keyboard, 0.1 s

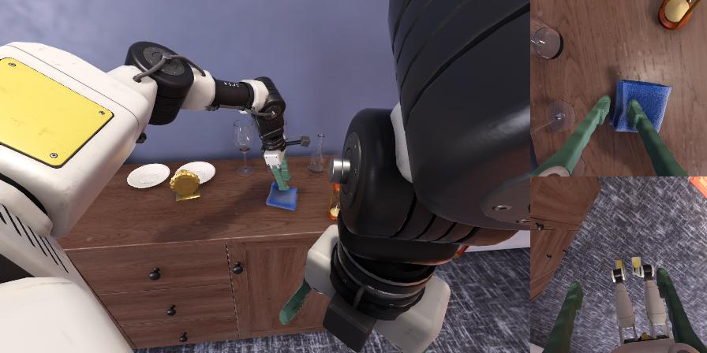R 86 337 117, 0 100 0, 77 0 -64, 124. L 67 542 691, 24 96 10, -24 16 -96, 30. Camera 1394, 0 60 80, 100 0 0

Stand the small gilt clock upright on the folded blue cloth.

L> a13 r15 s2 q1 z13
